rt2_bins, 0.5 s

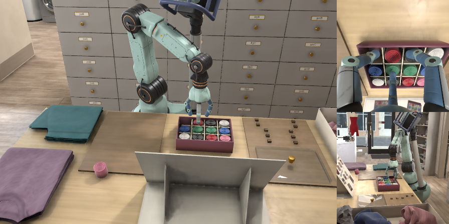R 177 242 85, 0 0 -100, 49 87 0, 67, tips 0 -42 147, 36 21 146, -36 21 147. Base. Camera 1353 251 822, -85 -10 -52, -12 99 -1

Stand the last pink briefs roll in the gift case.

0 128 128 135 128 128 128 133 128 128 128 128 128 128 128 128 128 128 128 128
